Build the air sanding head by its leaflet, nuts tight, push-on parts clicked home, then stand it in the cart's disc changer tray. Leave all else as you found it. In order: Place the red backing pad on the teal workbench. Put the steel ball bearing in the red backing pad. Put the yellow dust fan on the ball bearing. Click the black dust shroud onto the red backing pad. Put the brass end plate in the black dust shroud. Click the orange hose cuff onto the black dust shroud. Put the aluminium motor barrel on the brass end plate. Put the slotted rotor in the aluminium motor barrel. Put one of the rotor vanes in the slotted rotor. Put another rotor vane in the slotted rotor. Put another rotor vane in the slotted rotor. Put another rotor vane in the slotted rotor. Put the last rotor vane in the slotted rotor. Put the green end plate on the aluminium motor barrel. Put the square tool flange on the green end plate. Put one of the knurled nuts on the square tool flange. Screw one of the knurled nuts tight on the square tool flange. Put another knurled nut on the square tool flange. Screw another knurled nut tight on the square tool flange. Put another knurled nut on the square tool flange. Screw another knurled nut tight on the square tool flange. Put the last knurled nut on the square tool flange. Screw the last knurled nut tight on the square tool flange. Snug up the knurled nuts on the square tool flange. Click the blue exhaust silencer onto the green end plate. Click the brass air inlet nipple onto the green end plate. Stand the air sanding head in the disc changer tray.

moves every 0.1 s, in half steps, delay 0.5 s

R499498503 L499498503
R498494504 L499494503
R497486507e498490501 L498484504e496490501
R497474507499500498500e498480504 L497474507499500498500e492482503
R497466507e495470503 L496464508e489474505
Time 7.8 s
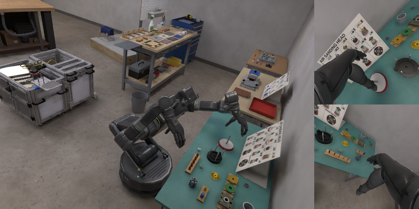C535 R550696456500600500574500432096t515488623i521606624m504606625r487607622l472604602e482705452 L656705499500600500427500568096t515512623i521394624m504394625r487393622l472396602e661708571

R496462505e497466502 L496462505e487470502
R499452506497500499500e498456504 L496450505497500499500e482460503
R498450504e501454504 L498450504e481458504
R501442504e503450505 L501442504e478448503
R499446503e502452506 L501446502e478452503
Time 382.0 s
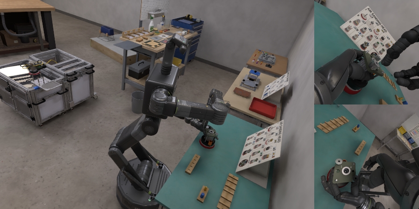C535 R614717519501600501454501411032t515524624i524570625m506570625r490540566l479539560e604657470 L627737514512508401401499488051t516482628i527413627m503419631r487382618l470391599e531733600

R504498499500422500500e498508472
R504498499499422498500e497506463
R506498501499422498500
R506496501500422500500
R504498502500422500500
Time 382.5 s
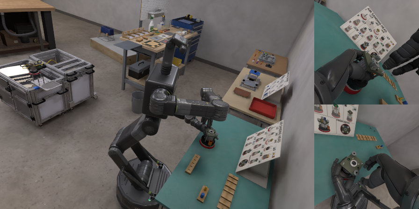C535 R615717520499600501523501403032t515524624i524570625m506571625r490540566l479539560e604651470 L627737514512508401401499488051t516482628i527413627m503419631r487382618l470391599e531734600

R503498501502422499500
R503498501502422499500
R504498499500422500500
R504500499500422500500
R506500501500422500500
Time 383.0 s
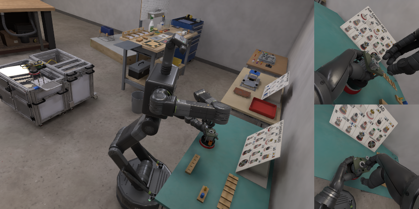C535 R617717521499600500582501442032t515524624i524570625m506571625r490540566l479539560e603649461 L627737514512508401401499488051t516482628i527413627m503419631r487382618l470391599e531733600

R507500500503424501500
R507500500503422501500
R507500500501422502500
R506502501501424502500
R506504501503432501500
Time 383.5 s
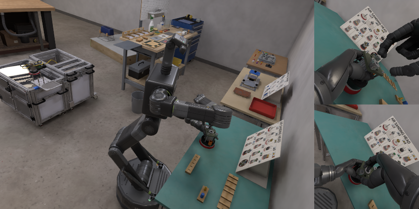C535 R618717521500600499599500511032t515524624i524570625m506571625r490540566l479539560e598643445 L627737513512509401401499488051t516482628i527413627m503419631r487382618l470391599e531733600

R506512501502452499500
R504520499502472499500e503492508
R502528499502486499500
R499526498
R497516499501500502500
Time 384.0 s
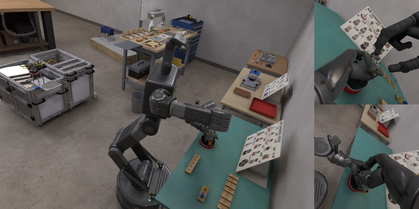C535 R619718522499600499568501573032t515524624i524570625m506571625r490540566l479539560e591639433 L627737513512509401401499488051t516482628i527413627m503419631r487382618l470391599e531733600

hold
hold
hold
hold
hold
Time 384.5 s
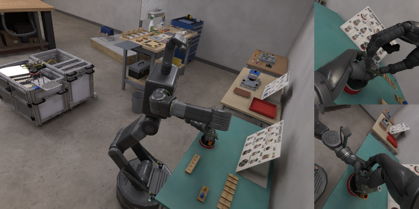C535 R620724522500600500553500585032t515524624i524570625m506571625r490540566l479539560e591638434 L627737513512509401401499488051t516482628i527413627m503419631r487382618l470391599e531733600

R502500499
hold
hold
R499498498
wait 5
Rt500505500i500495500m500494500
Rt500510500i500490500m500490500
Rt501509498i499496499m500496498r500500499l500500499
Rt500499500i500499500m500499500r499500500
Rt500499500i500499500m500499500
Rt501514496i499492498m500492498r500500499l500500499
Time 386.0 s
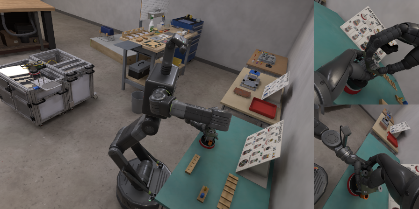C535 R620724522500600500553500585032t515524624i524570625m506571625r490540566l479539560e591639434 L627737513512509401401499488051t516482628i527413627m503419631r487382618l470391599e531733600

Rt503529489i498485495m499486494r500500497l501500497
Rt504536483i497483493m499484492
R497498499498518501500t504534484r500500497e499526488
R499498498498554501500i497483493r500500497l501501498
R501498497499582498500t504532485i498483494l501501498
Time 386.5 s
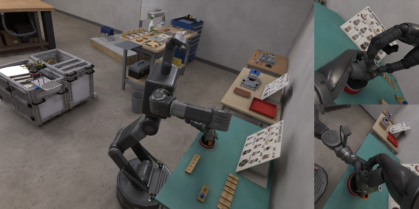C535 R620724522500600500553500585021t515528624i524564625m506564625r490540566l478539559e591639434 L627737513512509401401499488051t516482628i527413627m503419631r487382618l470391599e531733600

R502498499499600498500t503530487i499485494m500486493r500500497l500500498
R503498501500608500500t503527489i499486495m500487494l500500498
R501498502500612500500t503524490i498488495m499489495r500501497l500500498
R501498502499614498500t503522492i497491497m499490496l500501498
R500498500499612498500t504520493i498492497m499491496r500501498
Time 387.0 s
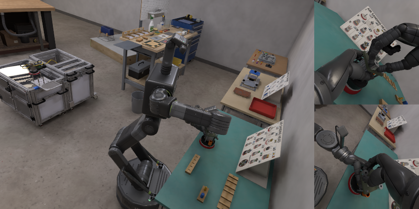C535 R620724522499600499566501575013t515533623i523561624m506560624r490540562l479540556e591645432 L627737513512509401401499488051t516482628i527413627m503419631r487382618l470391599e531733600

R500500500498614501500t504519494i498493498m500492497r500501498l500501499e526514601
R502500499498614501500t504518494l500501499
R502498499498612501500m499493497r500501499e510522578
R500500500498612501500r500502499e507504570
R502500499498612501500e506484564
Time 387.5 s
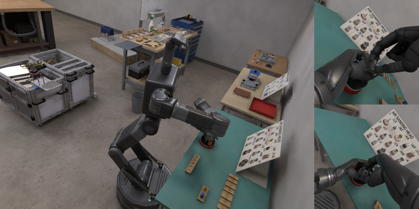C535 R620724522500600501599500487013t514532623i524560624m506560624r490541558l479540552e599658448 L627737513512509401401499488051t516482628i527413627m503419631r487382618l470391599e532733600

R502500499500614500500t505519493i499492497m500492496e504480551
R502500499501612502500t505520493i499491497m500491496e501490533
R501500497501614502500t505521493
R501500497503614501500t505522492i498490496m500490496e499518498
R501500497502616499500
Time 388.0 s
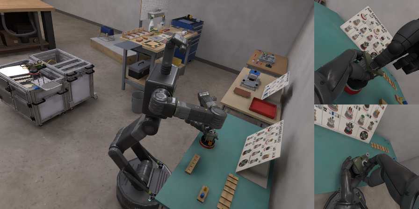C535 R620724522500600500540500408014t514532623i523560625m506560624r490542556l478542551e604662469 L627737513512508401401499488051t516482628i527413627m503419631r487382618l470391599e531733600

R502498499502616499500t504521492e498512470
R502498499503614501500
R501498497503614501500
R501500497503614501500t504520493
R502500499503608501500
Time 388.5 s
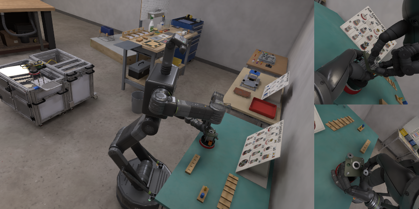C535 R620724522500600500443500418013t514533623i524560625m506561624r490543556l478542551e604662476 L627737513512508401401499488051t516482628i527413627m503419631r487382618l470391599e531733600

R502498499503568501500
R502498499503526501500
R500498500502506499500
hold
hold
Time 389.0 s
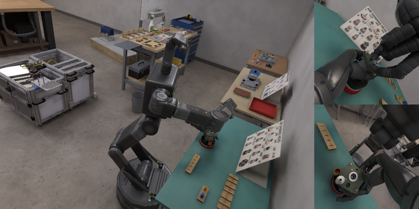C535 R620724522500600499400500507013t515533623i524561625m506561624r490543556l478542551e602667463 L627737513512509401401499488051t516482628i527413627m503419631r487382618l470391599e531733600

Rt503514495i498492497m500493497
Rt501505499i499497499m500498499
Rt500499500i500501500m500501500
Rt500499500i500501500m500501500
Rt500498500i500501500m500502500
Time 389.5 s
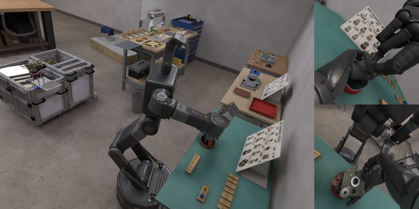C535 R620724522500600499407500537013t515533623i524561625m506561624r490543556l478542551e601668455 L627737513512509401401499488051t516482628i527413627m503419631r487382618l470391599e531733600

Rt500498500i500502500m500502500
Rt500497500i500502500m500503500
Ri500502500m500502500
R499500498500492500500i500501500m500502500r500499502l500499501
R499500498500454500500t500499500i500501500r500496503l501497503
R500500500500412500500m500501500r500499505l501498505
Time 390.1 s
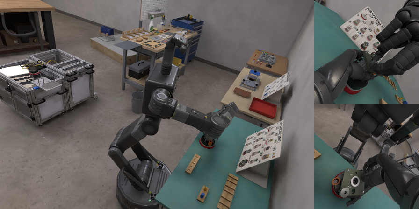C535 R620724522500600500407500537018t515530624i524564625m506563625r490543556l478542551e601668455 L627737513512509401401499488051t516482628i527413627m503419631r487382618l470391599e531733600

R498498501500388500500t500499500i500501500m500501500r500499504l500499503
R498496501500384500500r499501505l500500502
R499496498500384500500t500499501l500500502
R499498498499386498500r500500503
R497498499499384498500r500500502l501500502
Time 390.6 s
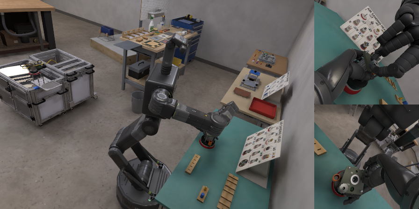C535 R621724522500600500401500516024t515528624i524566625m506566625r490540558l479539553e601667459 L627737513512509401401499488051t516482628i527413627m503419631r487382618l470391599e531733600

R496498498498384501500e501478509
R498498497498386501500r500499501l500500502e500490490
R498498497500386500500r500499501e500500476
R496498498500388500500l500500501e499502464
R496500498500386500500e496514449
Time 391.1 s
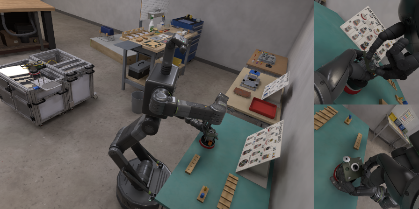C535 R621724522500600501437501422026t515526624i524567625m506567625r490541564l478539557e604662475 L627737513512509401401499488051t516482628i527413627m503419631r487382618l470391599e531733600

R499498498500388500500e493512434
R499498498502386499500e491490424
R499500498502388499500
R498498497500386500500
R498496497500386500500
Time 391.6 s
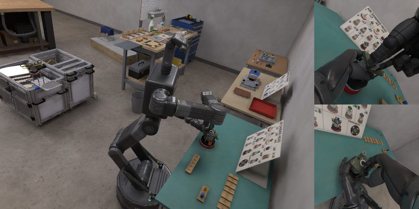C535 R620724522499600500537500407026t515526625i524567625m506567625r490540566l478539559e604659472 L627737513512509401401499488051t516482628i527413627m503419631r487382618l470391599e531733600

R499498496500386500500
R501500497501386502500
R501500497503390501500
R501498497503404501500
R501496497503422501500
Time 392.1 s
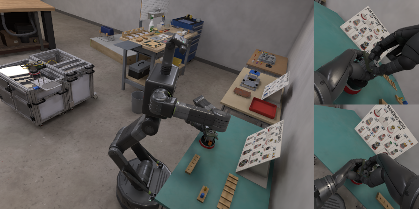C535 R620724522500600499599500485026t515526625i524567625m506567625r490540566l478539559e601655452 L626737513512509401401499488051t516482628i527413627m503419631r487382618l470391599e531734600

R502496499501432502500
R504496499503452501500e501434529
R507496500503478501500
hold
hold
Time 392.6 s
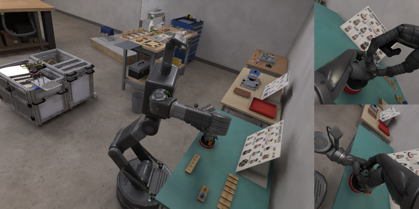C535 R619724522500600499568501573026t515526625i524567625m506567625r490540566l478539559e592645433 L626737513512509401401499488051t516482628i527413627m503419631r487382618l470391599e531733600

Rt500501500
Rt500506500i500496501m500496501
hold
Rt500505500i500495500m500495500
Rt500504499i499497499m500498499
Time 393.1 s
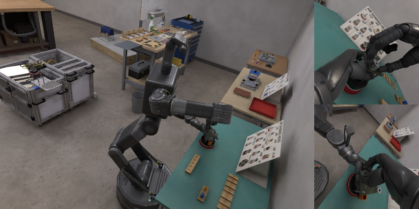C535 R620724522500600500545500590026t515526625i524567625m506567625r490540566l478539559e592633437 L626737513512509401401499488051t516482628i527413627m503419631r487382618l470391599e531733600

Rt501512496i499495498m500496498r500500498l500500498
Rt501516494i499493497m500495497r500500497l501500497
R497498499500518500500t501517494i499492497m500494497r500500497e498536480
R497500499500546500500t502520493i498490497m500493497r500500497l501501497
R500498500502564499500t504524491i498489496m500491496r500500497
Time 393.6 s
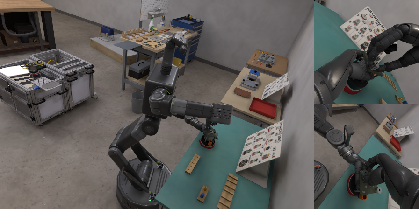C535 R620724522500600500545500589017t515530625i524563626m506562625r490540566l478539559e592633437 L626737513512509401401499488051t516482628i527413627m503419631r487382618l470391599e531733600

R502498499501578497500t505525490i498488496m499489495r500500497l500501498
R500498500499596498500r500500497l500500498
R501498502499610498500t504524491l500500498
R504498502501616497500t504523491m500491496r500501497l500501498
R504498502499618498500t504522492i498489496m501492497l500501498
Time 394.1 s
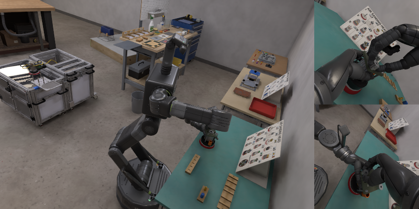C535 R620724522499600500563501578014t514533624i524561625m506561624r490540562l479540555e591640434 L626737513512509401401499488051t516482628i527413627m503419631r487382618l470391599e531733600

R503498501499618498500t504521493i498490497m501493498
R503498501499616498500t504519493i498491497m501494498r500501499l500501499e527506605
R506498501499616498500t505518494i498492498m500495498e518520592
R504498499497616499500t505516495i498493498r500502499e508538575
R503500498500618500500t506516495i498495498m500495498e505514567
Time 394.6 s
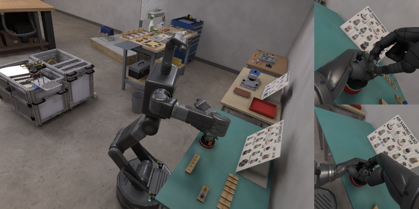C535 R620724522500600500600500498013t514533624i524561625m505560624r490541558l478541552e598654443 L626737513512509401401499488051t516482628i527413627m503419631r487382618l470391599e531733600

R503500498500616500500t506514496m500496498e506480564
R503498498500616500500e504480551
R503498498500616500500t506516495i499493498m500494498e501496533
R505498497500618500500t506518494i499491497m500493497
R504500495500618500500t506519494i498490497m500492497e499522498
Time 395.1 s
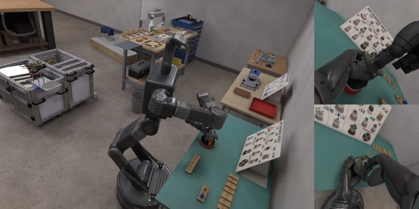C535 R620724522500600500547500412013t513532624i524561625m506560624r490542556l478542551e603663466 L626737513512509401401499488051t516482628i527413627m503419631r487382618l470391599e531734600

R504500495500616500500t506518494
R504500495500616500500t506517494
R501502494500616500500t505516495
R501502494500616500500t504515495
R501502494500614500500t500514495i499492497m500493497
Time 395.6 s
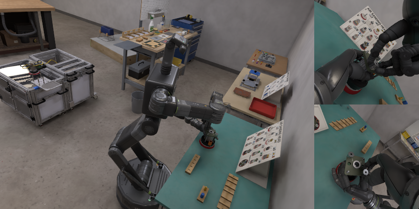C535 R620724522500600500447500415013t514533624i524562625m506561624r490543556l478542551e604661477 L626737513512509401401499488051t516482628i527413627m503419631r487382618l470391599e531734600

R501502494501598502500t500513496i499493498
R499500496501558502500m500494498
Rt501512496i499494498
Rt502511496m500494498
Rt503510497i499494498m500495498
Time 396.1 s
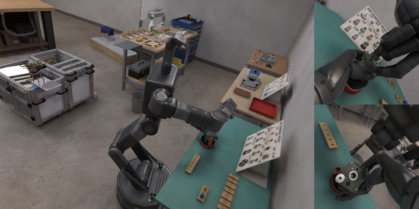C535 R621724522500600500400500503009t517536623i523560625m506561624r490543556l478542551e603667466 L626737513512509401401499488051t516482628i527413627m503419631r487382618l470391599e531733600

Rt502506498i499496499m500497499
Rt500502500i500499500m500499500
Rt500501500i499500500m500501500
Rt500500499i499500500m500502500
Rt500500499i499501499
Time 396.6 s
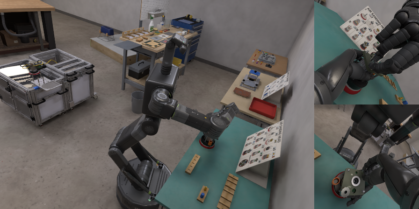C535 R621724522499600500407499537011t515535624i524561625m506561625r490543556l478542551e600670456 L626737513512509401401499488051t516482628i527413627m503419631r487382618l470391599e531733600

Rt500499500i500501500m500502500
Rt500495500i500504499m500505499r500499502l500499502
Rt501494501i500504500m501505500r500499504l500499503
Rm501503500r500497505l501498506
Rt500498500i500501500m501500500r500498506l500499504
R499498498502484499500i500499500m500499500r500500504l500500503
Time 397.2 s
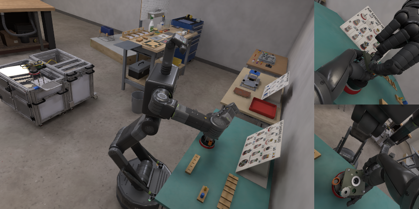C535 R621724522499600500407499537017t514532624i524564625m505564625r490543556l478542551e600670455 L626737513512509401401499488051t516482628i527413627m503419631r487382618l470391599e531733600

R499500498502440499500r500501503l500500502
R498498501499402498500r500500502
R499496503499388498500
R500496500500386500500r500500502l501500501
R499498498498386501500
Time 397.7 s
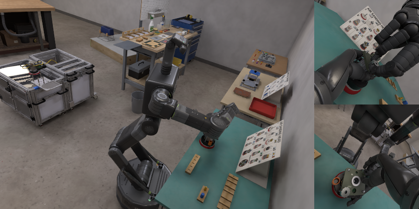C535 R621725522499600500407499537027t515526624i524568625m507568625r490540563l478540557e600670455 L626737513512509401401499488051t516482628i527413627m503419631r487382618l470391599e531733600

R499498498497386499500l500499501
R497498499499384498500l500499501
R497498499500384500500
R496498498500386500500e502484489
R496498498500386500500e501502473
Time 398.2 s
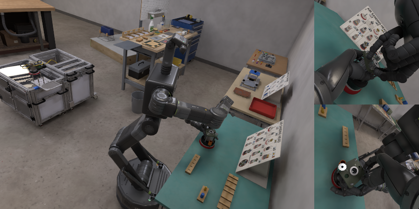C535 R621725522499600501414500450026t515526624i524567625m506568625r491540566l479540559e603666472 L626737513512509401401499488051t516482628i527413627m503419631r487382618l470391599e531733600

R498498497500386500500e498518458
R499498498500386500500e495522443
R499500498500386500500e491516428
R499500498499386498500
R499498496501388497500e485466415
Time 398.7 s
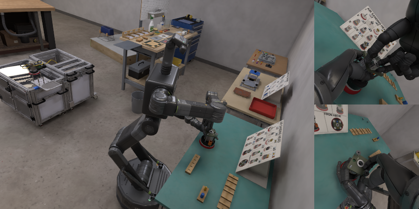C535 R621725522500600500501500400026t515526624i524567625m506568625r491541566l479539560e604659476 L626737513512509401401499488051t516482628i527413627m503419631r487382618l470391599e531733600

R499498496500386500500
R499498496501386502500m500501501
R501498497501384502500
R499498496501388502500
R501498497503394501500
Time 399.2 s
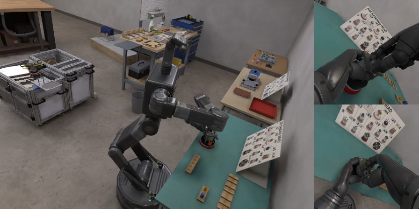C535 R620725522500600499587499451026t515526624i524567625m506567625r491541566l479539560e603661460 L626737513512509401401499488051t516482628i527413627m503419631r487382618l470391599e531733600

R501498497503410501500e476448468
R502498499503422501500
R503496501503436501500
R504496499503460501500
R506496498
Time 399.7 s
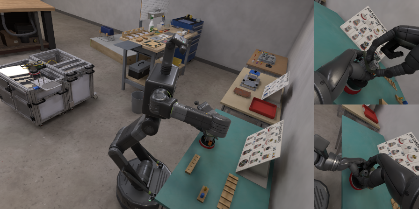C535 R620725522500600499586501551026t515526624i524567625m506568625r491541566l479539560e595650437 L626737513512509401401499488051t516482628i527413627m503419631r487382618l470391599e531733600

hold
hold
Rt500502500i500498500m500497500
Rt500504500i500496500m500495500
Rt500504500i500495500m500495500
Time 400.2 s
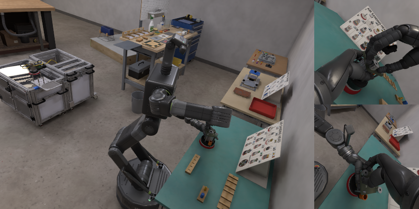C535 R620724522500600500545500589026t515526624i524567625m506568625r491541566l479539560e592636435 L626737513512509401401499488051t516482628i527413627m503419631r487382618l470391599e531734600

Rt500504500i500495500m500495500
Rt500499500i500499500m500499500
Rt501513496i499494498m500494497r500500498l500500499
Rt503526490i498488495m499489494r499500497l501500497
Rt504530487i497485494m499487493
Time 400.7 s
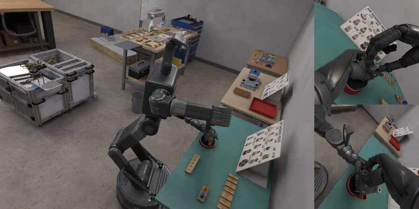C535 R620724522500600500546500589021t515529624i524564625m506564626r491541566l479539560e592635436 L626737513512509401401499488051t516482628i527413627m503419631r487382618l470391599e531734600

R497498499500504500500t504525490i497487495m500492496r500500497l501501497
R496500501500530500500t503519494i498489497m500495498r500500497e498556477
R496500501500558500500t503518494l500500498
R496498501500578500500t504520493i498489496m500494498r500500497l500500498
R498500501500594500500t506519493m500493497l500500498
